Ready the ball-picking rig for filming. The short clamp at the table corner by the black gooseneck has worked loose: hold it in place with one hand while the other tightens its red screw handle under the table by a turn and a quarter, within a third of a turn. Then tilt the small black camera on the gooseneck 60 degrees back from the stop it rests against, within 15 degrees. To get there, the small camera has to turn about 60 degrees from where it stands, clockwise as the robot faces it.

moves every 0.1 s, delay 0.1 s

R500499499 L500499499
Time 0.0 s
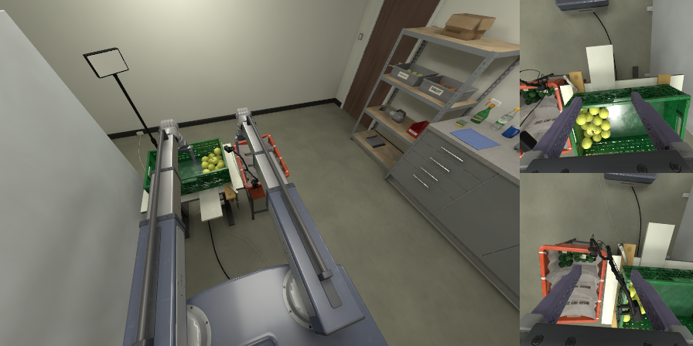C550 R481681442500600500404500471080e488618417 L399681417500600500404500471080e406618393

R503499493501500500500 L501499493501500501500
R507498485504501501500 L501498483504499501500
R513498474507501502500 L501498470506498502500
R517497466509501503500 L501497460508497503500
R520496460509501503500 L502496455509497504500
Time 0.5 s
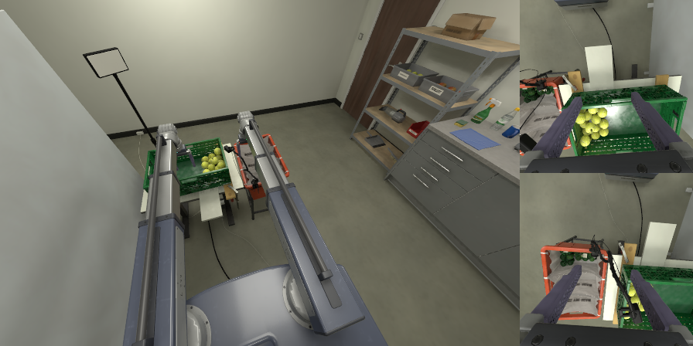C550 R484681435499600506404500472080e491618409 L399681409498600505405500469080e407618384

R520496460510502502500 L501496454510498504500
R520495460510502502500 L501495454510498504500
R520495461510502503500 L500495454510497503500
R521494461509502503500 L500494454509497503500
R521493461510502503500 L500493454509497504500
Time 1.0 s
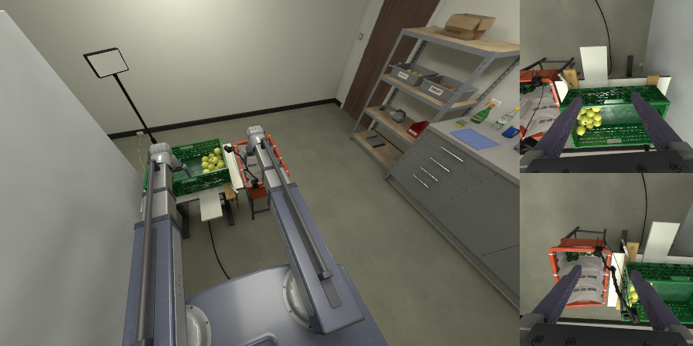C550 R494679415494597523403500475080e502618380 L399679387491597522406500465080e413618352

R520493461510502502500 L501493454509497504500
R520492461510501502500 L501492454509497504500
R519492465508501502500 L500492459508498503500
R516493471507501502500 L499493466507498503500
R510495482504501501500 L500495478
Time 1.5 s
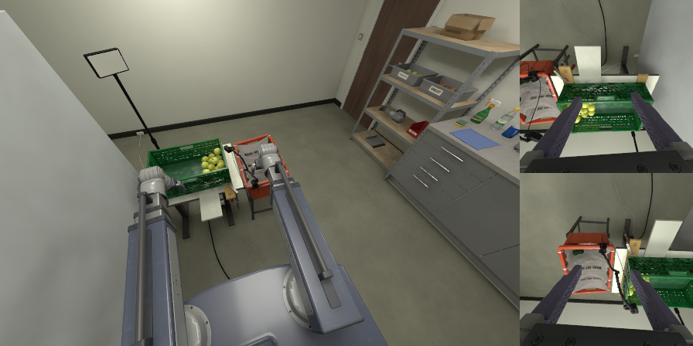C550 R504675397491592539403500477080e514618351 L399676365484592536408500460080e418618322

R504498492 L500498490502499501500
hold
R500500501500500500500
hold
hold
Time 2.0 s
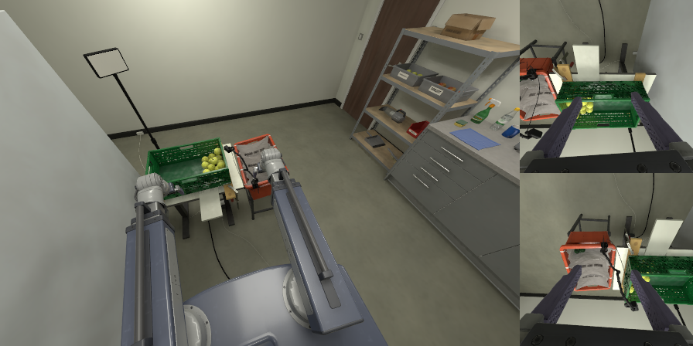C550 R505675393491591541402500478080e516618343 L399675361483591539409500459080e420618313

R500501500 L500501500
R500504500e500505500 L500504500e500505500
R500508500e500509500 L500508500e500509500
R500512500e500513499 L500512500e500513500
R500515500e500516499 L500516500e500516500
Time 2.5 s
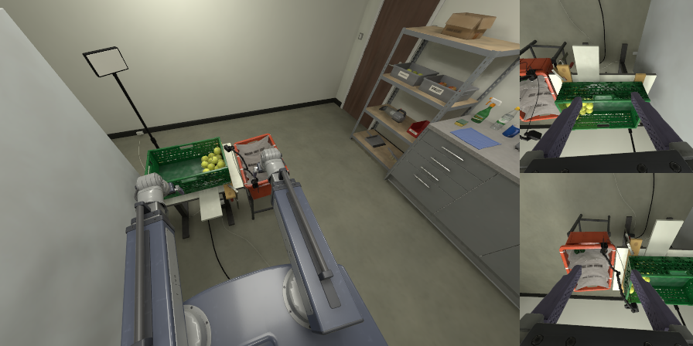C550 R505675394491591541402500478080e516617343 L399675361483591539409500459080e420617314

R500518500e500519499 L500519500e500519500
R500522500e500521500 L500522500e500521500
R500525500e499523501 L500525500e499523501
R500528499e499524502 L500528500e499524502
R500529499e499524503 L500530500e498524503
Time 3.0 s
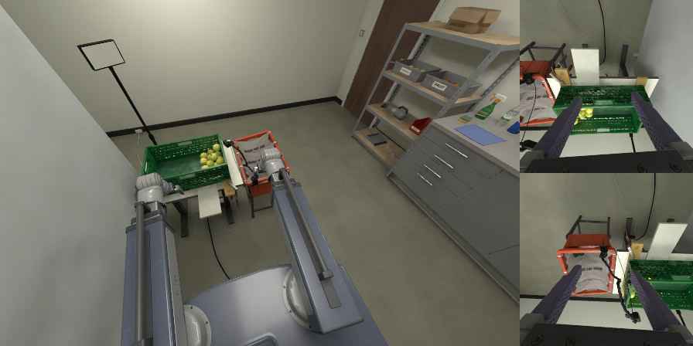C550 R505675394491591541402500478080e516617344 L399675361483591538409500459080e420617314

R500528500e499524502 L500528500e499524502
R500528500e499524502 L501528499e500524501
R500528500e500524501 L501528499e500524501
R500528500e500524501 L500528500e499524501
R500528500e500524501 L500529500e499524502
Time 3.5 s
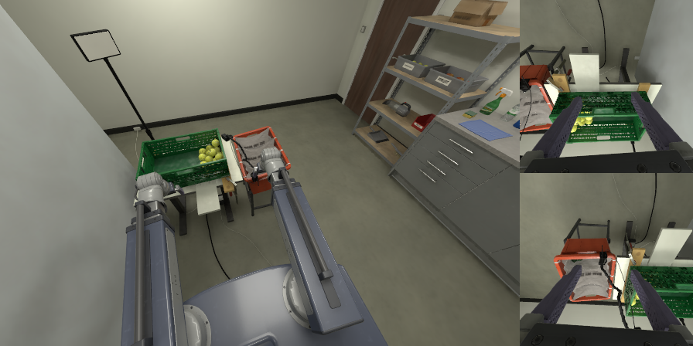C550 R505675394491591540402500478080e516617344 L399675361483591537409500459080e420617314

R500529500e500524501 L500529500e499524501
R500528500e500524500 L500528500e499524501
R500528500e500524500 L500528500e499524501
R500528499e500524500 L500529500e499524501
R500527499e500524499 L500527500e500524500
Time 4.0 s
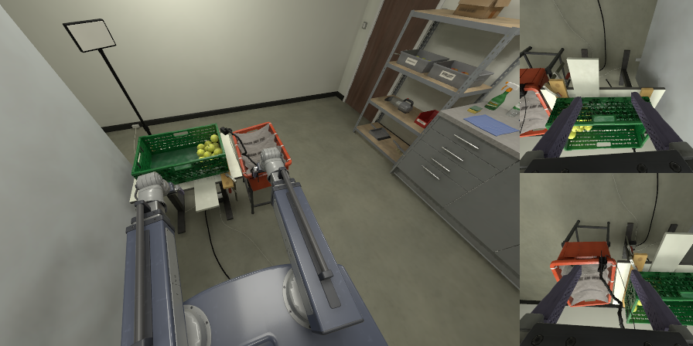C550 R505675394491591540402500478080e516618344 L399675361483591537409500459080e420618315

R500527500e500524500 L500527500e500524500
R500528500e500524501 L500528500e500524500
R500529500e500524501 L500529500e499524501
R500529500e500524501 L500529500e499524501
R500527500e500524500 L500527499e500524500
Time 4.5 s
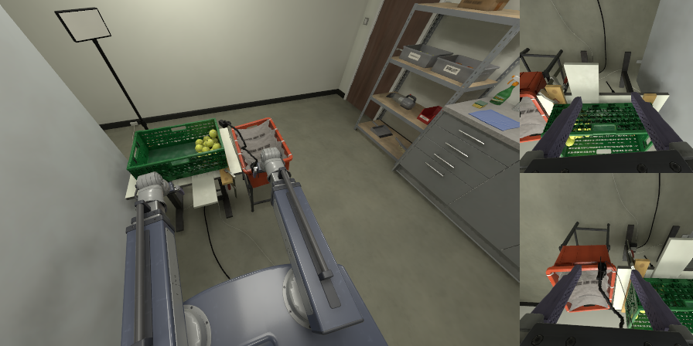C550 R505675393491591540402500478080e516617344 L399675361483591537409500459080e420617315

R500527500e500524500 L500527499e500524500
R500528500e500524500 L500528500e500524500
R500528500e500524501 L500528500e499524501
R500527500e500524500 L500528500e499524501
R500527500e500524500 L500527500e500524500
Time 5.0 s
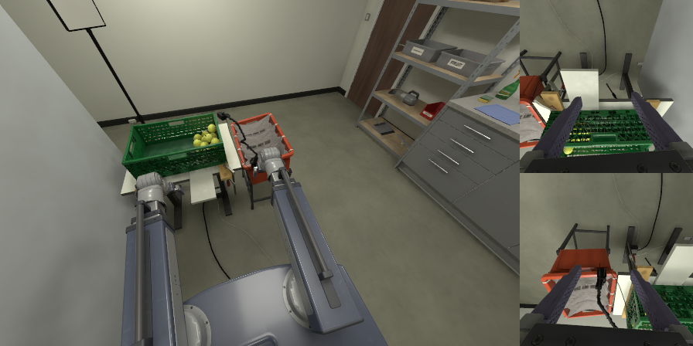C550 R505675393491591540402500478080e516617344 L399675361483591537409500459080e420617315

R500528500e500524501 L500528500e499524501
R500528500e500524500 L500528500e500524501
R500528500e500524500 L500528500e500524501
R500528499e500524500 L500528500e500524501
R500528499e500524500 L501528500e500524500
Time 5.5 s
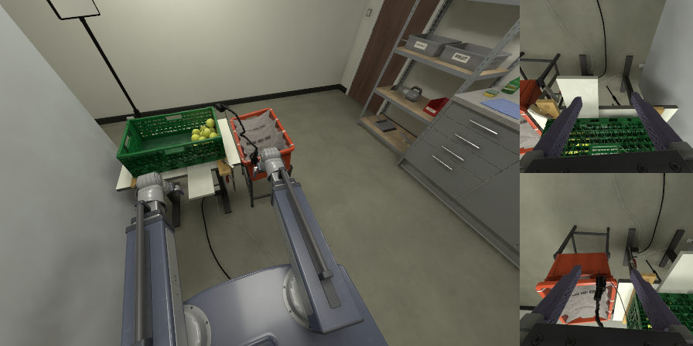C550 R505675394491591540402500478080e516617344 L399675361483591537409500459080e420617315

R500528500e500524500 L501528500e500524500
R500528500e500524501 L500528500e499524500
R500528500e500524501 L500528500e499524500
R500528500e500524500 L500528500e499524500
R500527500e500524500 L500527500e500524500
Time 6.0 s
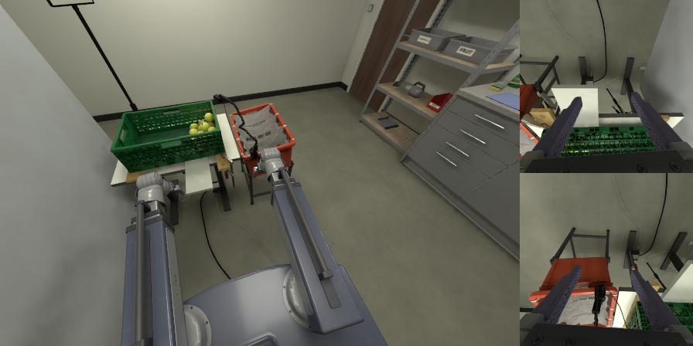C550 R505675393491591540402500478080e516617344 L399675361483591537409500459080e420617315

R500524500e501524498 L500524500e500524498
R500520500e501523496 L500521499e501523496
R500516500e501518497 L500516499e501518497
R500510500e500512499 L500510500e500512499
R500506500e500507500 L500506501e500507500
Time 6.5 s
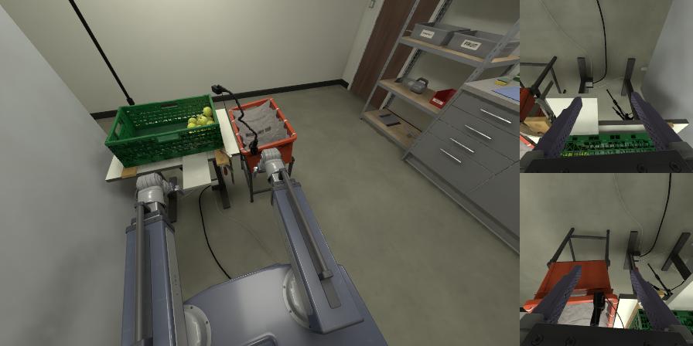C550 R505675393491591541402500478080e516617343 L399675361483591539409500459080e420617314

hold
hold
hold
L500500499
R500502500 L500502499
R500505500e500506500 L500505500e500506500
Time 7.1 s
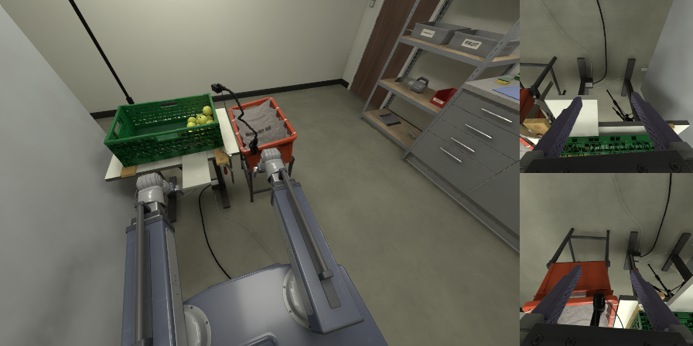C550 R505675393491591541402500478080e516618343 L399675361483591538409500459080e420618314

R500509500e500510500 L500509500e500510500
R500512500e500513500 L500512500e500513500
R500516500e500517500 L500516500e500517500
R500519500e500520500 L500520500e499520500
R500523500e500522500 L500523500e499522501
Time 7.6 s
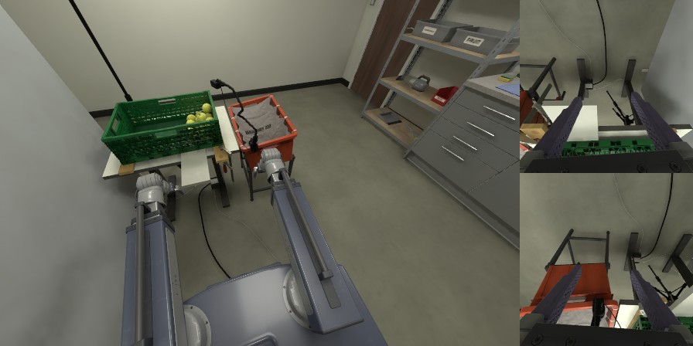C550 R505675393491591541402500478080e516617343 L399675361483591539409500459080e420617314

R500525500e500523501 L500525500e499523502
R500528500e500524503 L500528500e498524503
R500530500e499524504 L500530500e498524504
R500529500e500524503 L500529500e498524503
R501529500e500524501 L500529500e499524502
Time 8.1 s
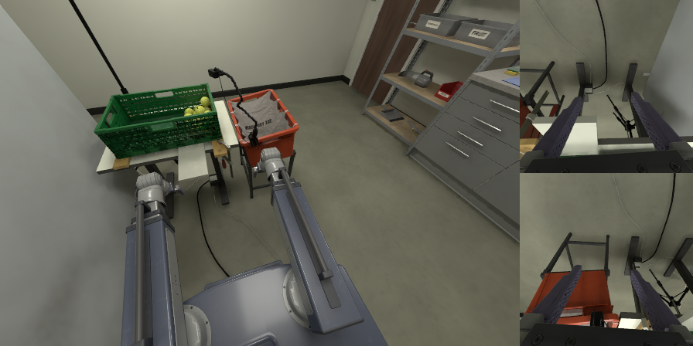C550 R505675394491591540402500478080e516617344 L399675361483591537409500459080e420617314

R501528499e500524500 L500528500e500524500
R500528499e500524500 L500529500e499524501
R500528500e500524500 L500528500e499524500
R500528500e500524501 L500528500e500524500
R500528500e500524501 L500528500e500524500
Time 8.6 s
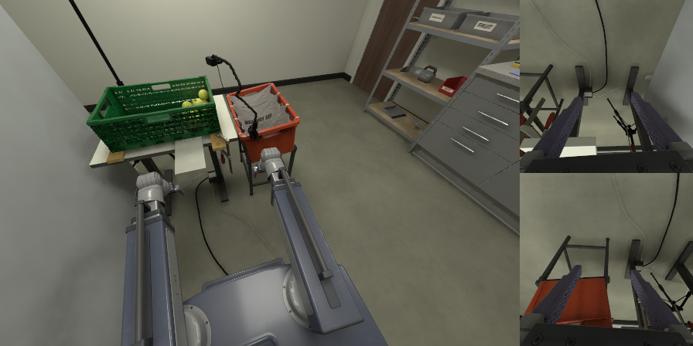C550 R505675393491591540402500478080e516617344 L399675361483591537409500459080e420617315

R500528500e500524501 L500528500e500524500
R500528500e500524501 L500528500e499524501
R500529500e500524501 L500529500e499524501
R500527500e500524500 L500528500e500524500
R500527500e500524500 L500527499e500524500
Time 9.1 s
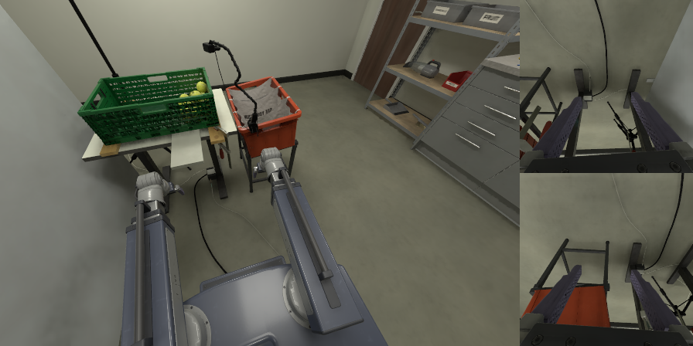C550 R505675393491591539402500478080e516617344 L399675361483591537409500459080e420617315

R500528500e500524500 L500528499e500524500
R500528500e500524501 L500528500e499524501
R500529500e500524501 L500529500e499524502
R500527500e500524500 L501527500e500524500
R500527500e500524500 L500527500e500524500
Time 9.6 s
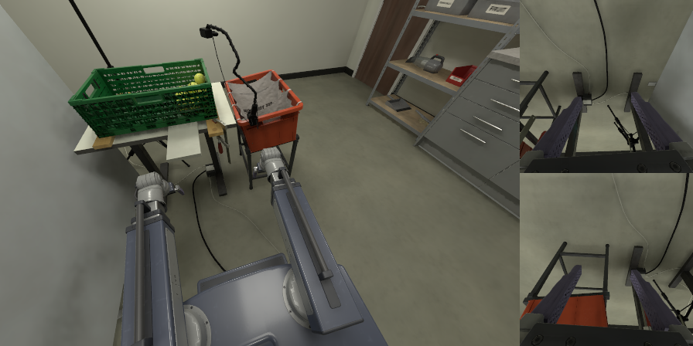C550 R505675393491591539402500478080e516617344 L399675361483591537409500459080e420617315

R500527500e500524500 L500528500e500524500
R500527500e500524500 L500527500e499524501
R500529500e500524501 L500529500e499524501
R500528500e500524501 L500528500e499524501
R500528500e500524501 L500529500e499524501
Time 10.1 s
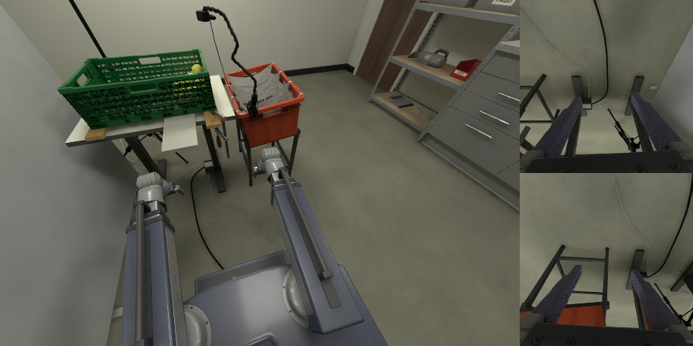C550 R505675394491591540402500478080e516617344 L399675361483591537409500459080e420617315

R500527499e500524499 L500527500e500524500
R500527500e500524500 L500527500e500524500
R500528500e500524501 L500528500e500524501
R500528500e500524501 L500528500e500524501
R500528500e500524500 L500528500e499524501
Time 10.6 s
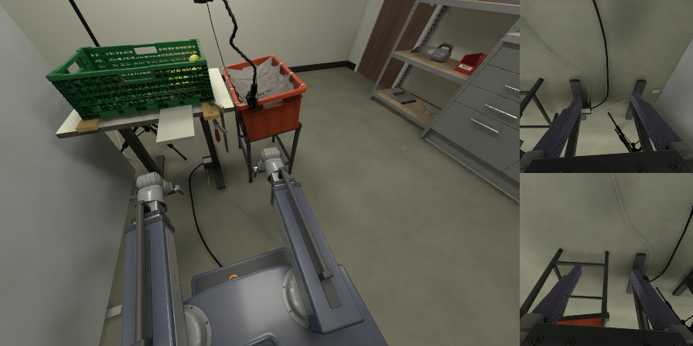C550 R505675394491591540402500478080e516617344 L399675361483591537409500459080e420617315

R500528500e500524500 L500528500e500524500
R500528500e500524500 L500528500e500524500
R500526500e500524499 L500527500e500524499
R500523500e501524497 L500523500e501524498
R500520500e501522496 L500520500e501522496
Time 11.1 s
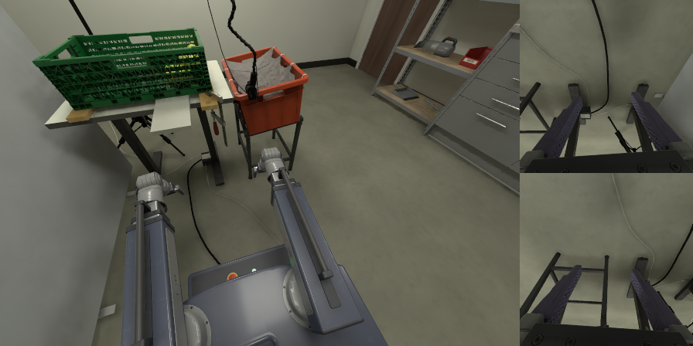C550 R505675394491591540402500478080e516618344 L399675361483591537409500459080e420618315

R500515500e501517498 L500515500e501517498
R500509500e500510499 L500509500e500510499
R500505500e500506499 L500505500e500506500
hold
hold
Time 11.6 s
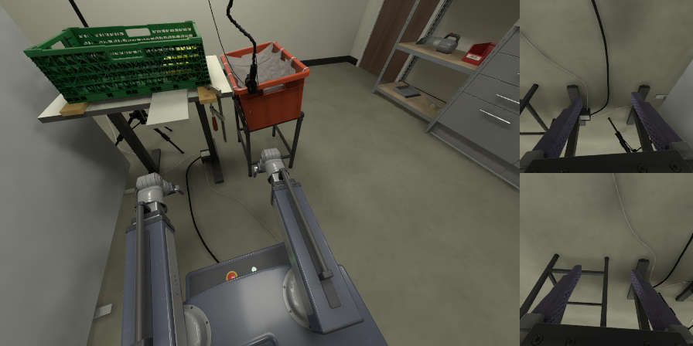C550 R505675394491591541402500478080e516618343 L399675361483591539409500459080e420618314

hold
L500500500
R500503500e500504499 L500503500e500504500
R500510500e500511499 L500510500e500511500
R500518500e500518499 L500518500e500518500
R500524500e500522501 L500524500e499522501
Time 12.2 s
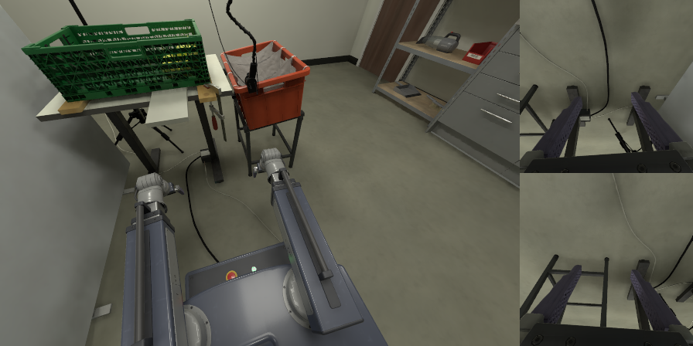C550 R505675394491591541402500478080e516617343 L399675361483591539409500459080e420617314

R500529500e499524503 L500529500e498524503
R500529500e499524503 L500529500e498524503
R500528500e500524502 L500529500e499524502
R500528499e500524500 L500528499e499524501
R500528499e500524501 L500528500e500524500
